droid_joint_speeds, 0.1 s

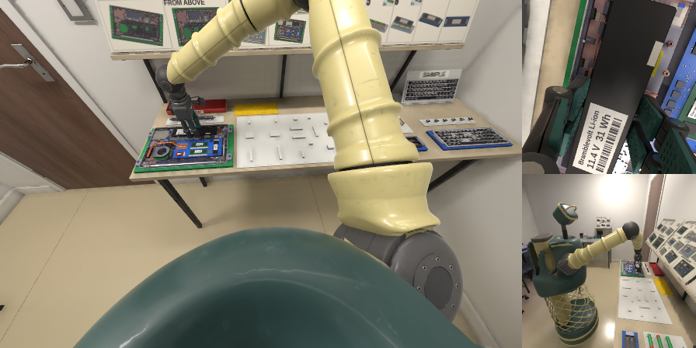R joints 124 18 44 95 -63 -56 -9, 799 -46 37, 11 -4 -99, -92 38 -12, 50. Torso joints 505. Base. Head -27 54. Camera 116 -34 540, 53 -27 -81, -45 -89 0

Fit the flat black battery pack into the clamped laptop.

[0.00, 0.00, -0.01, 0.02, -0.01, 0.02, 0.01, 0.43, 0.000, 0.000, 0.000, 0.00, 0.00, 0.00]
